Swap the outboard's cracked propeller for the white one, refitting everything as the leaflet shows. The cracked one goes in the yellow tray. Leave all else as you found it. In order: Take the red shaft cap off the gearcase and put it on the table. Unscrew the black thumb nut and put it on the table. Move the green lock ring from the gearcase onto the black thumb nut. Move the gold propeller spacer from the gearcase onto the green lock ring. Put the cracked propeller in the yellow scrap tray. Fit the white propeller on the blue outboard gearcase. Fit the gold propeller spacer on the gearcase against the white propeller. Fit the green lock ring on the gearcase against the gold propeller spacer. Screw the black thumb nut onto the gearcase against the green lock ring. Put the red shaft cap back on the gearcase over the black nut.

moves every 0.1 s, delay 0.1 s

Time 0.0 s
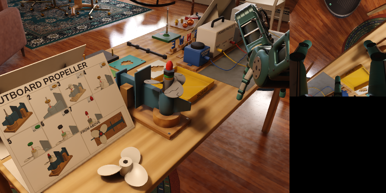C533 R596622451500600500408500540148t500416653i573542653m427542653e577573392

hold
R500500500500490500500t500506500i495497500m505497500
R500500500500475500500t500512500i490494500m510494500
R499500499500460500500t500511500i490494500m510494500
R499500499500450500500t500509500i491495500m509495500
R500500499500445500500t500506500i491495500m509495500
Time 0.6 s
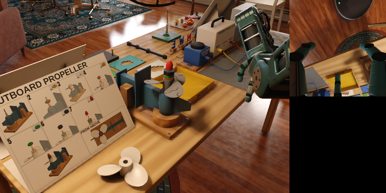C533 R595622451500600500400500498128t500427653i563536653m437536653e576577387

R501500499501444500500t500505500i491495500m509495500
R497498499501457500500t500505500i491495500m509495500
R490494498501479500500t500507500i491495500m509495500
R478489498500494500500t500508500i490495500m510495500
R465484498500499500500t500508500i490494500m510494500
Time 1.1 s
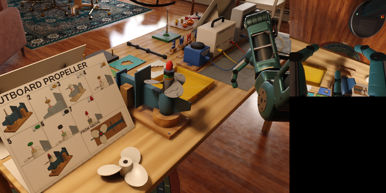C533 R593620450500600500425500434102t500437653i550529653m450529653e577584376

R456480498500499500500t500508500i490494500m510494500
R450478497500498500500t500508500i490494500m510494500
R447477496500497500500t500508500i490494500m510494500
R446477495t500508500i495497500m505497500
R446476495499498501500t500512500i495497500m505497500
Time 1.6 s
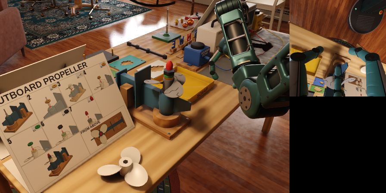C533 R568609448500600501427501431071t500450653i535520653m465520653e567583378

R446477496499497501500t500512500i496498500m504498500
R446478497t500501499i497498499m503498499
R446478497500498500500t500507498i488493496m512493496
R446480496500497500500t500504500i499499500m501500500
R445482497500497500500t500508499i494496498m506496498
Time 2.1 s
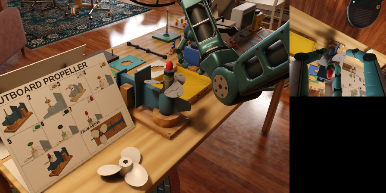C533 R539597446500600501430501429050t500461652i527515651m473515651e553577383

R448487499499497500500t500514496i487493495m513493495
R451492502499497501500t500501500i504502501m496502501
R461499503500498501500
R472503504t500493503
R485503503
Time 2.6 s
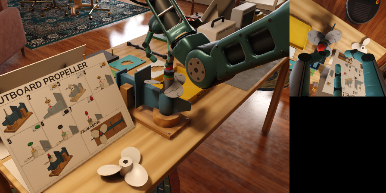C533 R515593446500600500433500425048t500467652i528516652m472516652e538567386

hold
hold
R501500500500499500500
hold
B501500498
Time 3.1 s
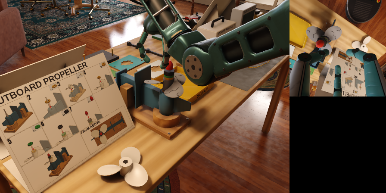C533 R512594447500600500434500425054t500465653i530518652m469518652e536566386

B505500487
B511500470
R500501502 B516499456
B518499454
B514500465
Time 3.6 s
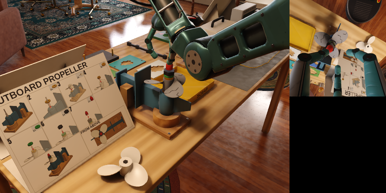C533 R520594456500600500427500431054t500465653i530518652m469518652e537566392

B507500483
R500498497
hold
hold
R500500500
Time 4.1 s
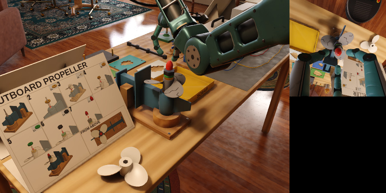C533 R523593460500600500424500435054t500465653i530518652m469518652e538566397

hold
hold
hold
hold
R499503499
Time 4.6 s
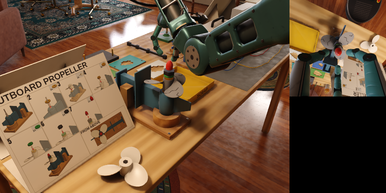C533 R523594460500600500424500435054t500465653i530518652m469518652e538566397

R496509501
R496516502
R498519502
R500518500
R501515499t500503500i498499500m502499500
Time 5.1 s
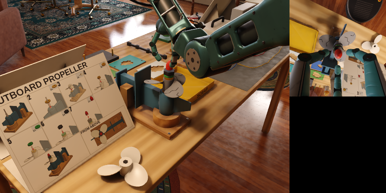C533 R522600461500600500424500435054t500465653i530518652m469518652e538567396

R500511499t500509500i493496500m507496500
R500508500t500513500i490494500m510494500
Rt500513500i490494500m510494500
Rt500513500i489494500m511494500
R500500500t500506500i489494500m511494500
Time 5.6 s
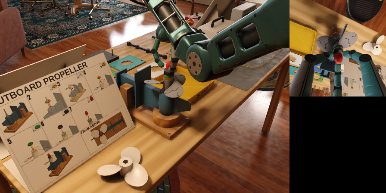C533 R522605461500600500424500435030t500479653i521512653m479512653e539568394

Rt500506500i495497500m505497500
Rt500500499i500500499m505497500
Rt500511495i488493493m511494494
Rt500517491i479488488m518489488
Ri479488488
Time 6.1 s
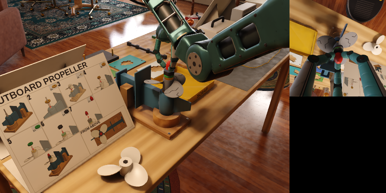C533 R522605461500600500424500435019t500483653i517510653m486508653e539568394

R500497500t500517492i478487487m519489488
R499492500t500517491i477487486m519489487
R500486500t500518490i476486485m521488486
R501481500t500517491i477486486m520489487
R507484501500498500500i477486487m519489488
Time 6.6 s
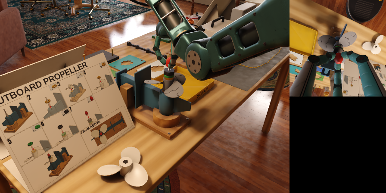C533 R522601461500600500424500435017t500484652i517510653m486508652e539568395

R516492504500496500500
R527504507500494500500
R536513510500492500500i477486486
R542521512500490500500
R545526512500489500500
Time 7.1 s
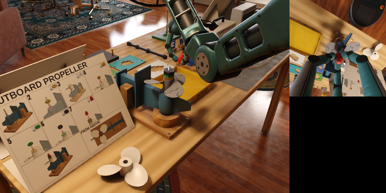C533 R535602464500600500431500427018t500484652i517510653m486508652e544570396

R546531512500488500500t500518491i476485485m521488487
R544535511500488500500t500520489i473484482m524487484
R540540510501488500500t500522488i471482480m526485482
R535544508501488500500t500523487i470482478m527485480
R528547506501488500500i470482478
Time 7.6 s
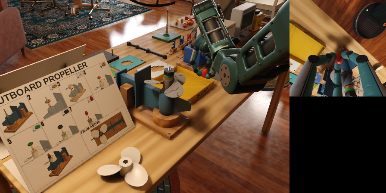C533 R557620470500600500449500414017t500485652i517510653m486508652e559576393

R521548504501488500500i470482478
R513547501501490500500
R507545499501491500500
R503542498501492500500
R501538498501494500500
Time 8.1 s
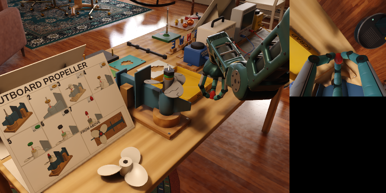C533 R566644472500600500466500406017t500485652i516509653m486508651e565579390

R500534499500496500500
R500529500
R500524501501499500500i471482479m527485481
R500520500
R500515500
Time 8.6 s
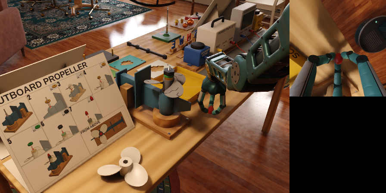C533 R566660471500600500471500404017t500485652i516509653m486508651e565576394

R500511500t500521489i473483482m524487484
R499507501t500516492i478486487m519490489
Ri478486486m519490489
Ri478486487
R500501499i478486486m520490488
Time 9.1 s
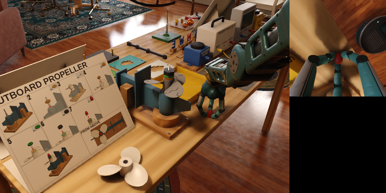C533 R566664472500600500471500404017t500484652i517510653m486508652e565572399

Ri478486486m520490488
Ri478485486m520490488
Rt500514493i482488489m516491491
Rt500505498i494496497m506497497
R500502499t500499500i501500500m499500500
Rt500499500i501501500
Rt500498500i502501501m499501500
Rt500498499i502501500m499501499
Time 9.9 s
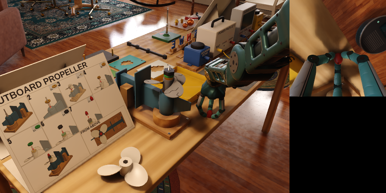C533 R566664472500600500471500404021t500483653i517510652m484509652e565572399

Rt500493500i505503501m496503500
Rt500487500i511507500m489506500
Rt500482500i518511500m483510500
Rt500483500i519511500m483510500
Rt500487500i516509500m486508500
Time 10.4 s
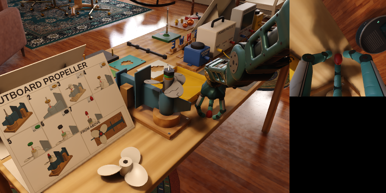C533 R566665472500600500471500404041t500471652i525514652m476514652e565572399

Rt500497500m490506500
Ri501501500m499501500
Rt500511498i486492498m514492498
R500500499t500520494i473484492m527484491
R500495500t500526490i466480485m534481485
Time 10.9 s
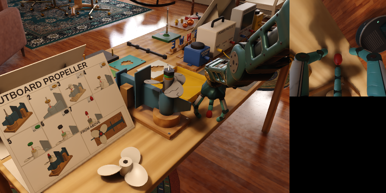C533 R566665472500600500471500404062t500463652i536521651m465520651e565572399

R500486501t500519493i475486489m524486489
R501475501t500486506i516509508m483510508
R501465500500501500500t500482507i521512509m478513509
R500455501500504500500t500480506i524514508m475514508
R499449502500507500500t500493501i509505502m490505502
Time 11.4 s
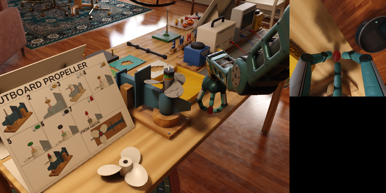C533 R566655472500600501471501404041t500469652i524514651m476514651e566578391

R497446503499511500500t500501499i500500499m500500499
R494445502499514500500t500504499i495497499m505497499
R487446501499517500500i497498499
R480448498499518500500
R471452495500519500500t500501500
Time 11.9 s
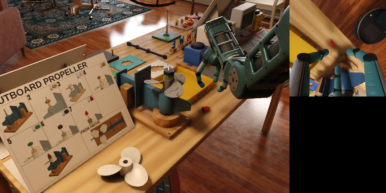C533 R564628472500600500452500412056t500464653i531518653m469518653e563578391

R463457492500519499500
R456464490499519499500
R452470488499519500500
R452477487499518500500
R454483487499516500500
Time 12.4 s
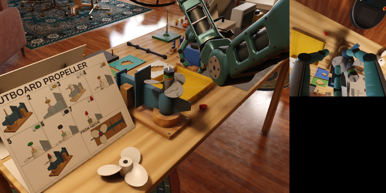C533 R544607467500600501425500433054t500465653i531518653m470518653e551572396

R458488488499514500500
R463493489500512500500
R473501492500509500500
R483509494500506500500
R492515498
